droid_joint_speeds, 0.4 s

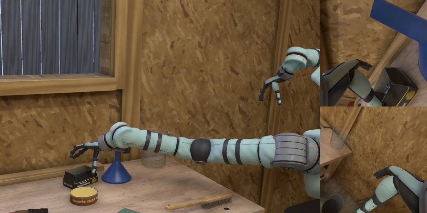R joints 151 50 -85 107 -109 105 -125, 405 10 307, 0 0 -100, 100 0 0, 81, tips 13 -10 103, 18 89 104, 3 89 105. L joints 81 35 84 51 131 58 107, 626 710 69, 12 47 -88, -91 -31 -29, 81, tips 13 19 99, 18 -96 101, 3 -97 100. Torso joints 176. Camera -699 1207 568, 83 -52 -19, -52 -85 4

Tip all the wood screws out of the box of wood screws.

[0.00, 0.00, 0.00, 0.00, 0.00, 0.00, 0.00, 0.00, 0.000, 0.000, 0.000, 0.000, 0.000, 0.000, 0.000, 0.000, 0.000, -0.12, 0.01, 0.10, -0.11, 0.12, -0.19, 0.02, 0.00, 0.000, 0.000, 0.000, 0.000, 0.000, 0.000, 0.000, 0.000, 0.000, 0.000]
